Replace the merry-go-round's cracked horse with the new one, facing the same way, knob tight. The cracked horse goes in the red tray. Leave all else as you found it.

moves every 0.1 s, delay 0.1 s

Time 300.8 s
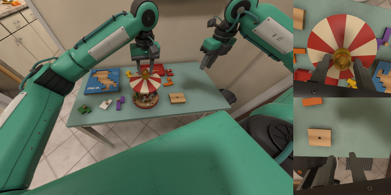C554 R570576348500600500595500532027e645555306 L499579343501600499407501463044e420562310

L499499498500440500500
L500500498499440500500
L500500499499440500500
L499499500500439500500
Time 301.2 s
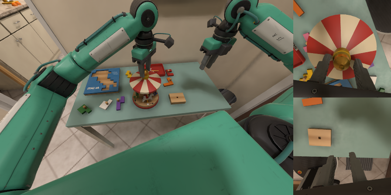C554 R570576348500600500595500532027e645555306 L499580343501600499470500405044e422565310

L499499499500439500500
L499499498500440500500
L499499499499440500500
L499499499499449500500
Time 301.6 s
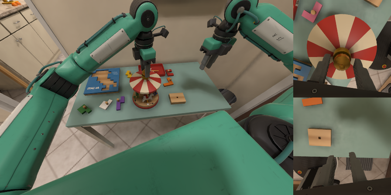C554 R570576348500600500595500532027e645555306 L499580343501600500556500417044e422566310

L500499499500472500500
L500499498500491500500
hold
hold
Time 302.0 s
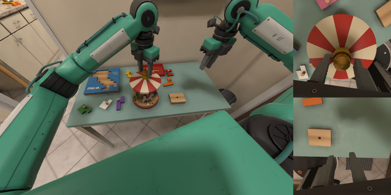C554 R570576348500600500595500532027e645555306 L499580343501600500575499434044e422566310

hold
L499499499500500500495
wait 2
L500499499501500500495
hold
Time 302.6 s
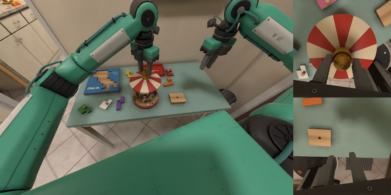C554 R570576348500600500595500532027e645555306 L499580343501600500575499434034e422566310

L499499498500500500495
L499499498
L499499499500500500495
L500499499
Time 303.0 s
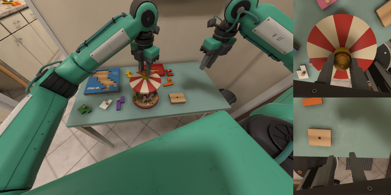C554 R570576348500600500595500532027e645555306 L499580343501600500575499434028e422566310

L500499499500500500495
hold
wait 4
L499499498500506500500
L499499498500522500500
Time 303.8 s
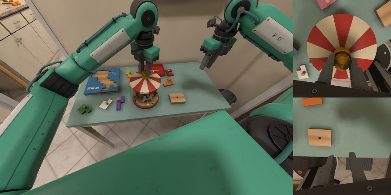C554 R570576348500600500595500532027e645555306 L499580343501600500573499432028e422565310

L499499499500534500500
L499499499501539500500
L500499499501540500500
L500499499501539500500
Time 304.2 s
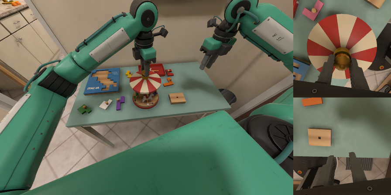C554 R570576348500600500595500532027e645555306 L499580343501600500527500404028e421564310

L499499499501539500500
L499499499501540500500
L499499499501540500500
L500499499501539500500
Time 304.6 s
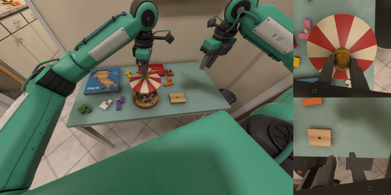C554 R570576348500600500595500532027e645555306 L499580343501600499469500405028e421563310

L500499499501539500500
L500499499501539499500
L499499498501540499500
L499499498501540500500
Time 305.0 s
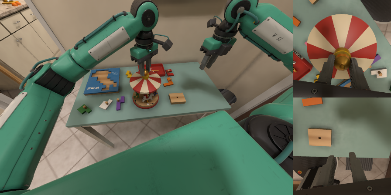C554 R570576348500600500595500532027e645555306 L499580343501600499421500438028e420562310

L500499499501539500500
L500499499500539500500
L499499499500539499500
L499499498500540499500
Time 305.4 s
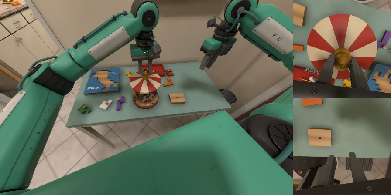C554 R570576348500600500595500532027e645555306 L499580343500600499400500492028e420561310

L500499499501540500500
L500499499501538500500
L499499498500526499500
L499499498500512500500
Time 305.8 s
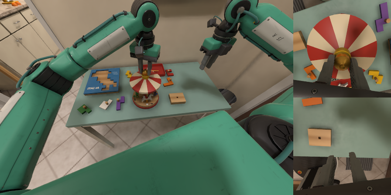C554 R570576348500600500595500532027e645555306 L499580343500600499409500542028e420560310

hold
hold
L500499499500500500516
hold
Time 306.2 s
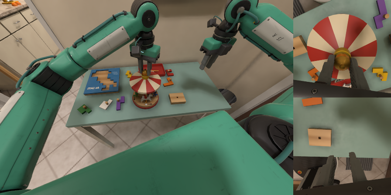C554 R570576348500600500595500532027e645555306 L499580343500600499410500544032e420560310

hold
L499499498
hold
hold
hold
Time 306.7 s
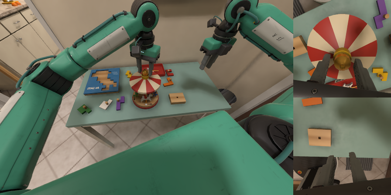C554 R570576348500600500595500532027e645555306 L499580343500600499410500544044e420560310

L499499499500491500500
L499499499500470500500
L500499499500452500500
L500499498500445500500
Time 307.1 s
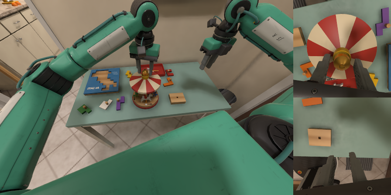C554 R570576348500600500595500532027e645555306 L499580343500600499400500506044e420561310

L500499498500444500500
L500499499500452500500
L500499499500474500500
L499499499500492500500
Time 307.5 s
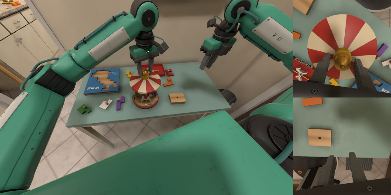C554 R570576348500600500595500532027e645555306 L499580343501600499417500445044e421562310

hold
hold
hold
L499499498500500500495
hold
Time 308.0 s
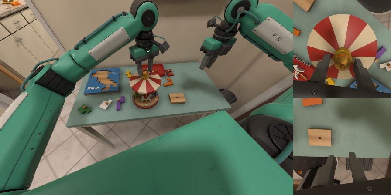C554 R570576348500600500595500532027e645555306 L499580343501600499417500444042e421562310

hold
L500500499500501500495
hold
L500499499500500500495
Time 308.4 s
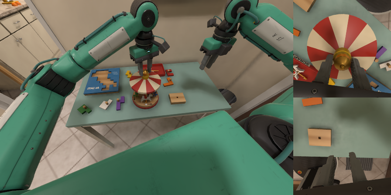C554 R570576348500600500595500532027e645555306 L499580343501600499417500444034e421563310

hold
L500499499500500500495
L500499498
L500499498501500500495
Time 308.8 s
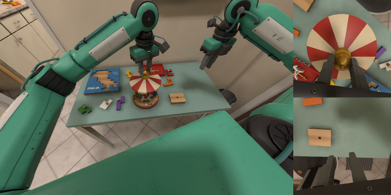C554 R570576348500600500595500532027e645555306 L499580343500600499417500444029e421562310

hold
hold
L500499499
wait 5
L499499498
hold
hold
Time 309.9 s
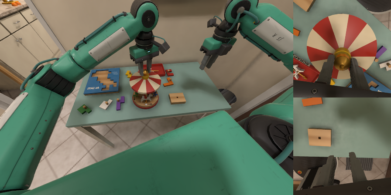C554 R570576348500600500595500532027e645555305 L499580343500600499417500444029e420562310

hold
L500499499500500500515
hold
hold
L499499498
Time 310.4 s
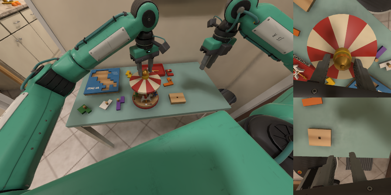C554 R570576348500600500595500532027e645555306 L499580343500600499417500444044e421562310

hold
hold
hold
L499499499500500500460
L499499499500500500460e499496500
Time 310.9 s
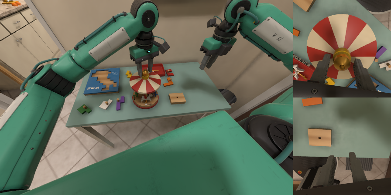C554 R570576348500600500595500532027e645555306 L499580343500600499417500444040e421562310

L499499499500500500460e498492500
hold
hold
hold
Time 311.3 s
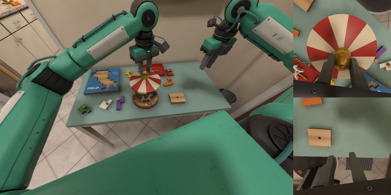C554 R570576348500600500595500532027e645555306 L499580343500600499417500444028e420560310

L499499499500502500500
L499499499500506500500e497489500
L499499498500509500500e495481499
L499499498500512500500e493480498
L499499498500512500500e495481498
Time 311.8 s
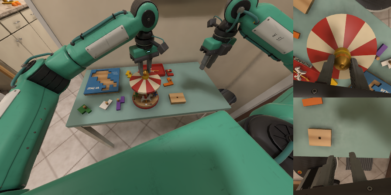C554 R570576348500600500595500532027e645555306 L499580343500600499412500452028e417554309

L499499499500496500500e503505501
hold
L500499498
hold
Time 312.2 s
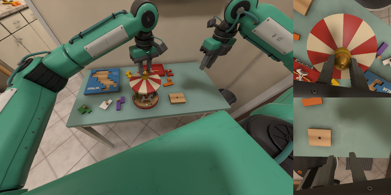C554 R570576348500600500595500532027e645555305 L499580343500600499412500452028e418556310

hold
L500499498500500500500
L500501498500501500500
L500502498
L500503498500502500500
hold
L500503498500502500500
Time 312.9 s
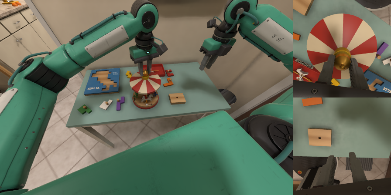C554 R570576348500600500595500532027e645555305 L499580343500600499412500453027e418556310

L500503498500502500500
L500502498500503500500
hold
hold
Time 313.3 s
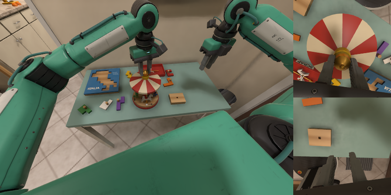C554 R570576348500600500595500532027e645555305 L499580343500600499411500455027e418556310

hold
L500503498500502500500
hold
hold
L500502498
L500502498500502500500
hold
hold
L500503498500502500500
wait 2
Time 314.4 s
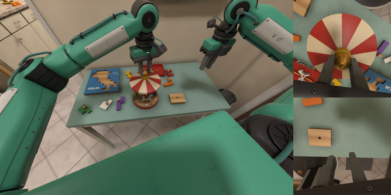C554 R570576348500600500595500532027e645555305 L499580343500600500410500456027e418556310

L500502498499502500500
L500502498499503500500
L500502498500503500500
L500503498500503500500
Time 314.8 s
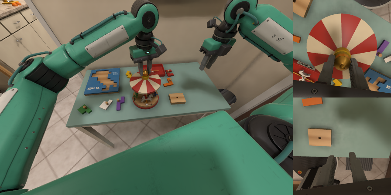C554 R570576348500600500595500532027e645555305 L499580343500600499409500458027e418556310

L499503498500503500500
L499502498500503500500
L500502498500503500500
L500503498
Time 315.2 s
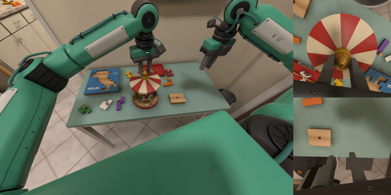C554 R570576348500600500595500532027e645555305 L499580343500600499408500460027e418556310

hold
L500502498500502500500
hold
hold
L499503498500503500500
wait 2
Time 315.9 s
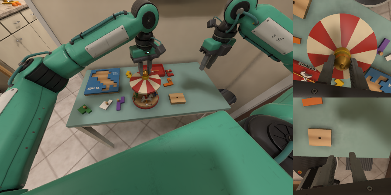C554 R570576348500600500595500532027e645555305 L499580343500600500408500462027e418556310

L500502498499503500500
hold
hold
L499503498
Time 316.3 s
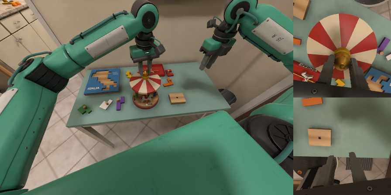C554 R570576348500600500595500532027e645555306 L499580343500600499407500463027e418556310

L499503498500502500500
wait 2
L500502498500503500500
hold
L500502498500503500500
L499503498500503500500
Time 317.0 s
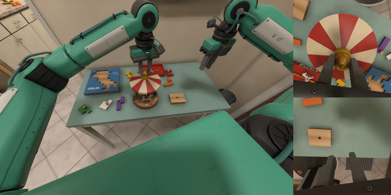C554 R570576348500600500595500532027e645555305 L499580343500600499407500464027e418556310

hold
L499499499500500500500
hold
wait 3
L499499499500500500533
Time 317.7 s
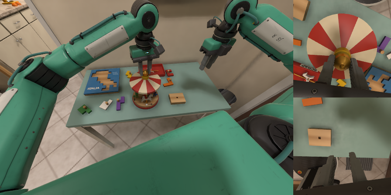C554 R570576348500600500595500532027e645555305 L499580343500600499406500465027e418556310

hold
hold
L500499498
hold
